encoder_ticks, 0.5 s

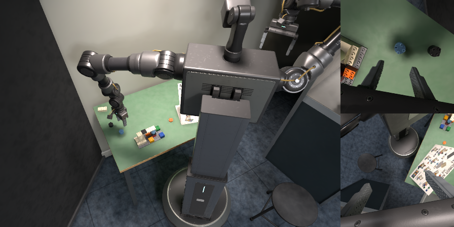R joints 144 42 -88 136 -72 66 -143, 266 -217 1426, -21 6 -98, 30 95 0, 110. L joints 25 84 -99 101 -17 -16 61, 157 574 846, 0 0 -100, 57 82 -1, 54. Torso joints 929. Base. Camera -716 118 2022, 64 10 -76, 16 -99 1
3686,2524,1044,3599,1230,2797,416,110,2334,3007,927,3200,1850,1870,2741,54,929,0,0,2048

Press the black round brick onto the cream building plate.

3684,2525,1045,3603,1233,2795,420,110,2379,2929,873,2900,1865,2088,2817,54,930,0,0,2048
